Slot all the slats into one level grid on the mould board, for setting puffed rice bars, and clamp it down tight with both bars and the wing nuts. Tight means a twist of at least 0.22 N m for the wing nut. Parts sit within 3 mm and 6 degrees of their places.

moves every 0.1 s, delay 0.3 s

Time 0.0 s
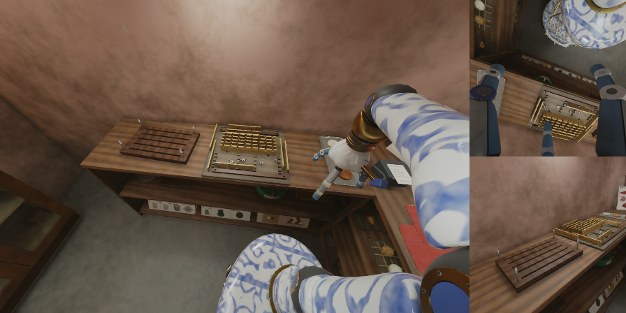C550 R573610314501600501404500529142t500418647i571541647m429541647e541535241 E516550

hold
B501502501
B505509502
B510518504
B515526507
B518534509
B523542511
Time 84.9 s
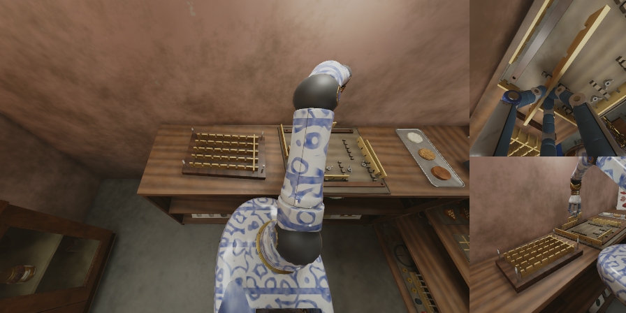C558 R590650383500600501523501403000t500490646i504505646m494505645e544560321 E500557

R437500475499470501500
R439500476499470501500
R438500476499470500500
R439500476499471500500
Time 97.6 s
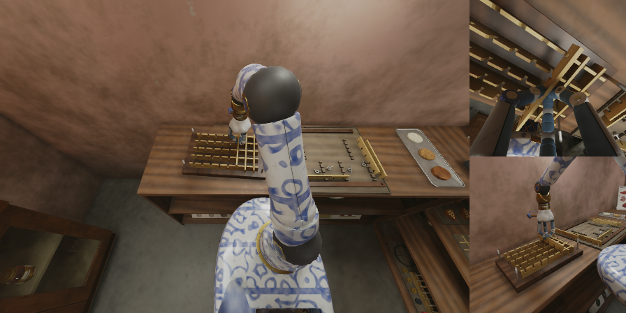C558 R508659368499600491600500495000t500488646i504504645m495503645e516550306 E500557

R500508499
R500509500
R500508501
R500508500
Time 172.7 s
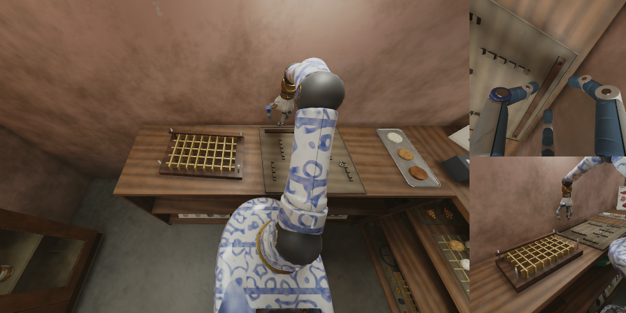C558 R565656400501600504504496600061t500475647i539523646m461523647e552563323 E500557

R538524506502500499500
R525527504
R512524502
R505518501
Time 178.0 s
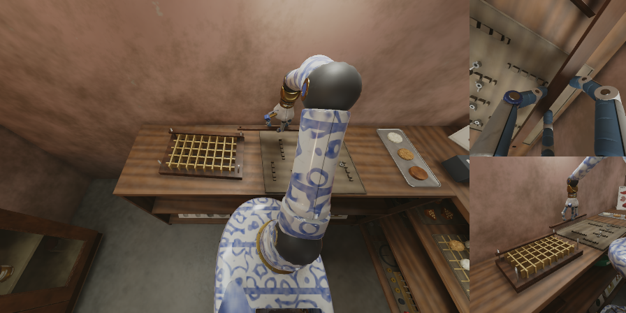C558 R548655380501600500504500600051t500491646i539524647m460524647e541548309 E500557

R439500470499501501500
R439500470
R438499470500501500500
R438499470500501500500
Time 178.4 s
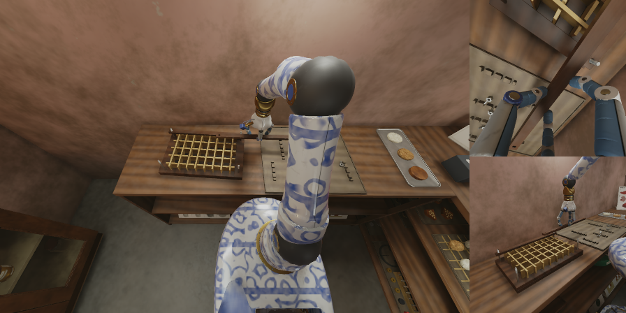C558 R523655368501600500505500600051t500491646i539524647m460524647e531544301 E500557

R438499470
R439500470499501501500
R439500470
R443500472
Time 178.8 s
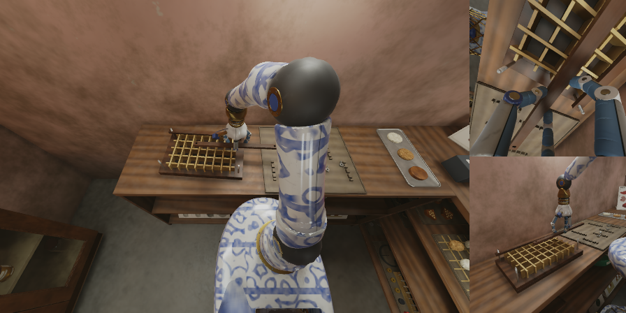C558 R497655355501600500507500600051t500491646i539524647m460524647e522542295 E500557

R451500476500501501500
R461499480
R471499486
R481498491
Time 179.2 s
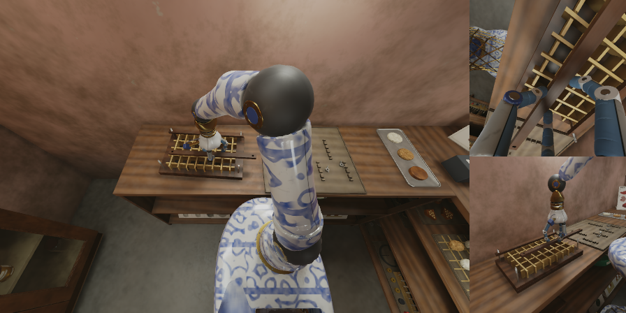C558 R472655343501600500508500600051t500491646i539524647m460524647e513543293 E500557

R491499496
R497500499
hold
hold
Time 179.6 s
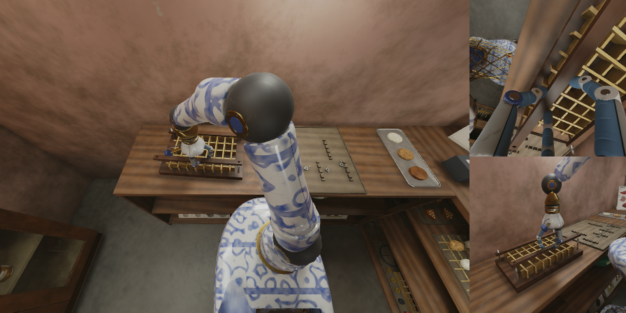C558 R461654338501600500509500600051t500491646i539524647m460524647e509544292 E500557

hold
R502500499502500500500
R502501498506500499500
R502501497507500500500
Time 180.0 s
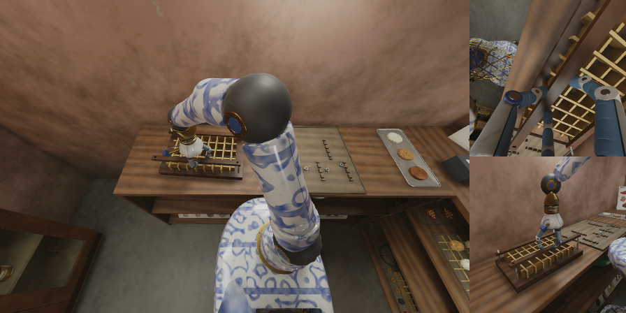C558 R461655338500600500509500600051t500491646i539524647m460524647e509544292 E500557

R501502498
R501503500
R500503501
R500503500
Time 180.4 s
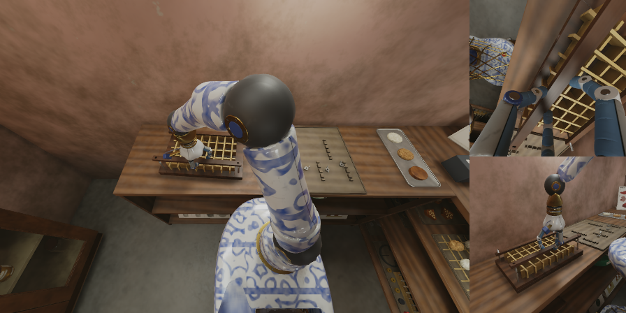C557 R461655338500600507509493599051t500491646i539524647m460524647e509543289 E500557

R500503499
R500502500
R500502500
R500502500
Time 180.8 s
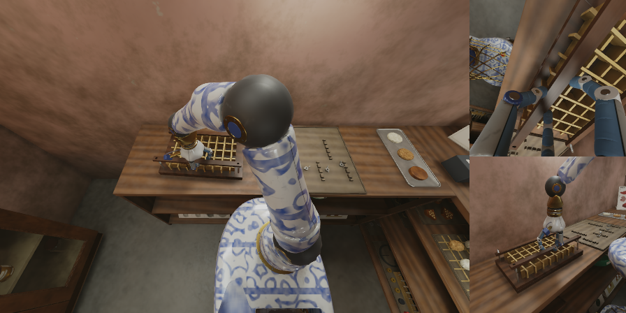C558 R461657338501600507509493599051t500491646i539524647m460524647e509544290 E500557

R500503500
R500504500
R500499500
Rt500501502i500498499m501498500
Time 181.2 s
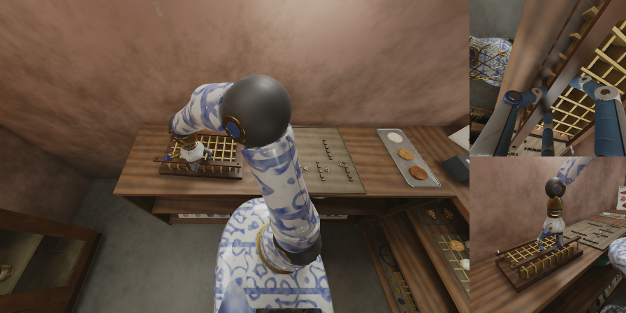C558 R461658338501600507509493599051t500491645i539524647m460524647e508544290 E500557

Rt500501503i500496499m502497500
Rt500503503i500495498m503496500
Rt500506500i500493498m503495500
Rt500509496m503495499
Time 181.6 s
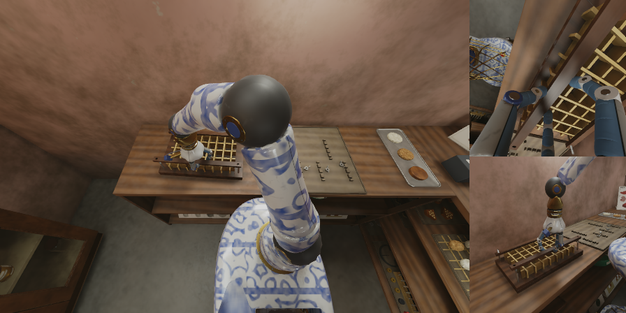C558 R461657338501600507509493599053t500489648i539524647m460524647e508544290 E500557

Rt500512492i500493500m502495499
hold
R501500500
Rt500504496i499500501m498498500
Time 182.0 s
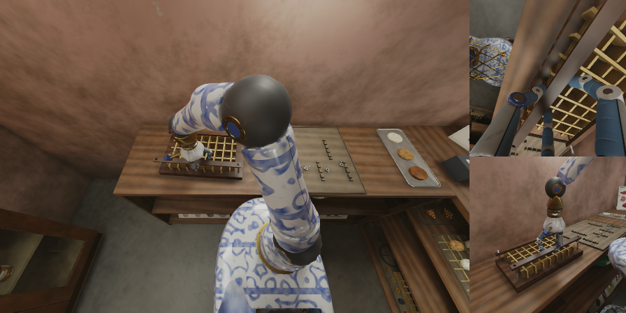C558 R461657338501600507509493599051t500489649i540523645m462523646e508544290 E500557

Rt500505495i498500502m497497500
Rt500507494i497499502m497495500
R500500500500500499500t500509495i497496502m497493501
Rt500510496i497493500m498492500
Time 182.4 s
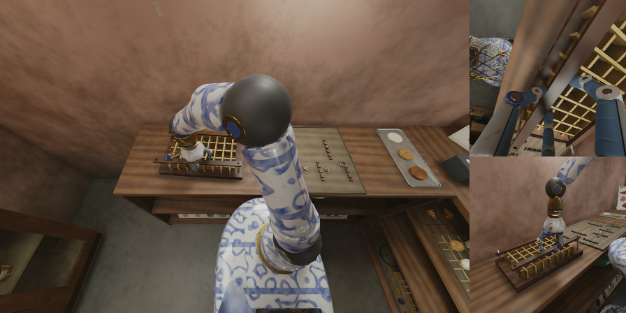C558 R462658338500600507509493599052t500490647i539524647m461524646e509544290 E500557

Rt500511498i498490499m500492500
hold
hold
Rt500503498i502496498m503500499
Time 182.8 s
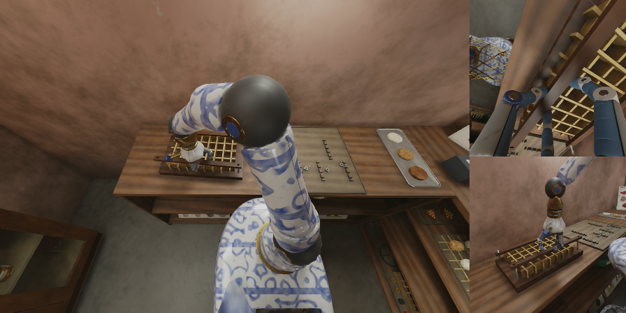C558 R462658338501600507508493599052t500491647i538525648m459523647e508544290 E500557

R500500500t500504496i503494496m504500498
R500499500500499500500t500505494i505492496m505500497
R501497499502497500500t500508493i503491496m504498497
R502496499503497499500t500510494i501493499m503495499
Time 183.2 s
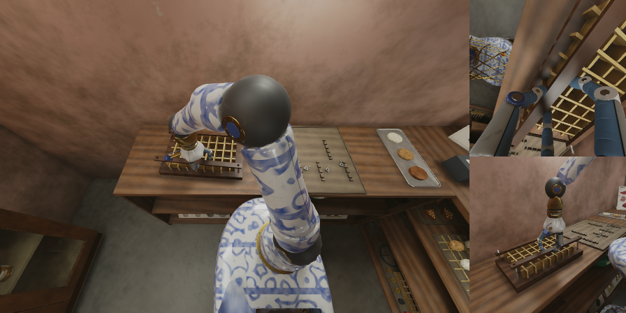C558 R462658338501600507509493599052t500490648i539524646m461524647e508544290 E500557

R501497499502498499500t500512495i498495502m500490501
R500500500
R500502500
R500503500
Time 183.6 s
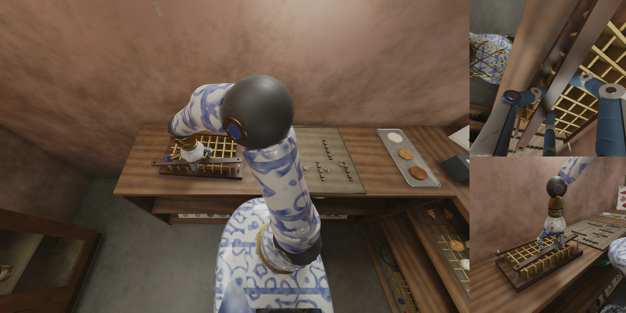C558 R462657337502600509505491599052t500490645i542520644m463527645e509543289 E500557

R500503500t500502501i498501501m499497501
R500502500t500504501i496501501m498495501
R500502499t500506500i495501500m497493500
R501503500t500509498i495500500m497491500
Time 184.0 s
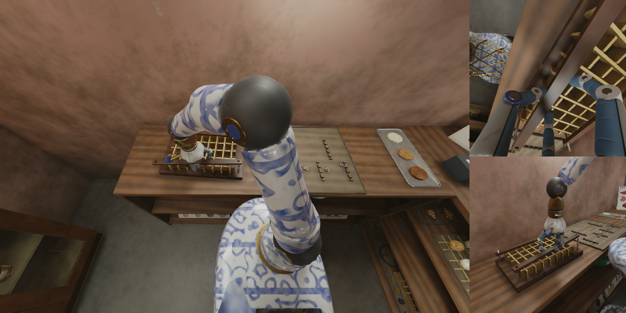C558 R462658337502600509505491599052t500490647i540522647m462525647e508543289 E500557

R500500500t500510495i497498499m498489499
Rt500511492i499496499m499487498
R500499500
Rt500502497i507493500m505502500
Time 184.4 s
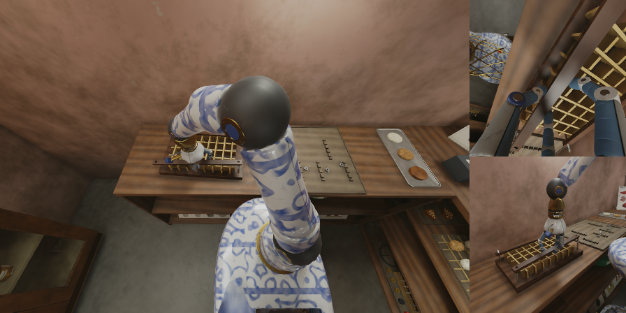C558 R462658337502600509504491599051t500491649i536525647m460524647e508544289 E500557

Rt500504497i512489500m507505500
Rt500506496i514488500m509507500
Rt500508496i512488499m508502500
Rt500510496i504494499m504495500
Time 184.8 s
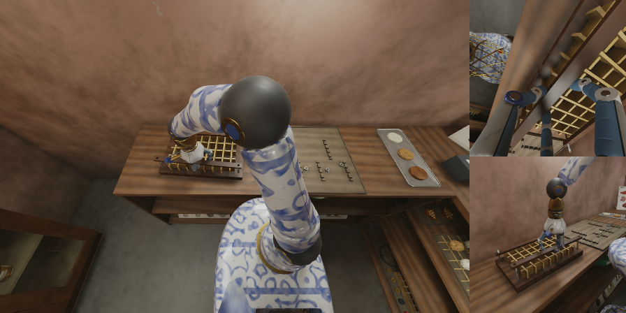C558 R462658337502600509505491599052t500489647i540522647m461525647e508544289 E500557

R501499500t500511497i494500500m499485500
Rt500513497i483508500m496482500
Rt500514496i478507499m496482499
R500500500t500515494i474505496m497482497
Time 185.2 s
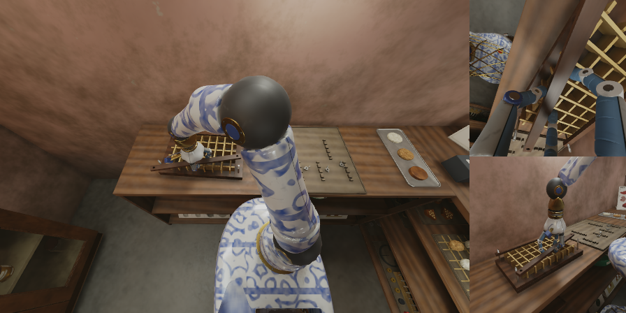C558 R462658337502600509505491599055t500491647i548517646m465529647e508543289 E500557

Rt500514491i479497495m499484496
hold
hold
hold
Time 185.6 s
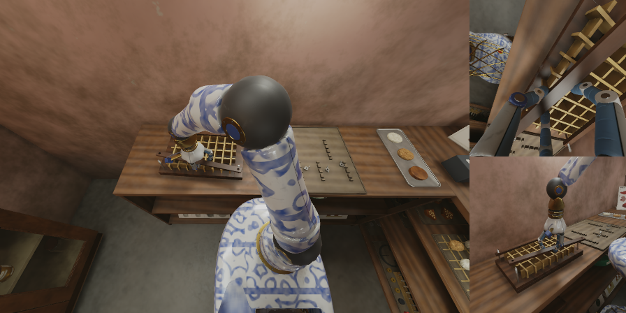C558 R462658337502600509505491599048t500494648i524535644m456515646e508543289 E500557

hold
R500499500
R500497500
R500495500
R500494500
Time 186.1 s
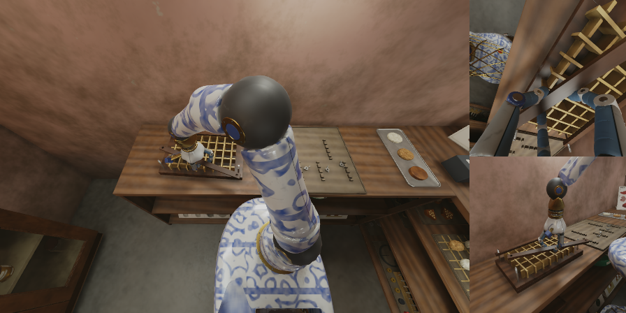C558 R462658337502600509505491599046t500493647i520535642m455512645e508543289 E500557

R501497501497494502500
R502501502491485505500
R503504503487479507500
R503505502488481506500
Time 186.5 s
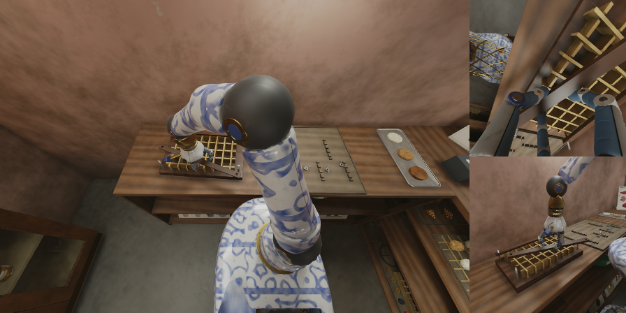C558 R462656337501600508502492600046t500493647i519535642m455512645e510543289 E500557

R502503501493489504500
R501502500t500498500i522494505m508515503
R500502500t500497499i529498504m507516504
R500503500t500497499i530498504m506516504
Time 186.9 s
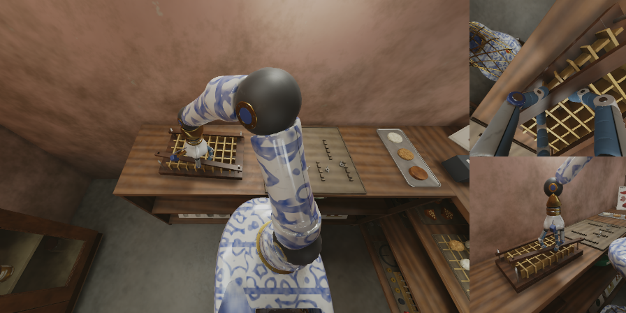C558 R463658337493599492478506597046t500493647i518536642m455510644e514545297 E500557

R501503500t500504497i530498500m502505500
R501503500t500511495i521492500m500498499
R501503500t500518493i509486500
R500503501
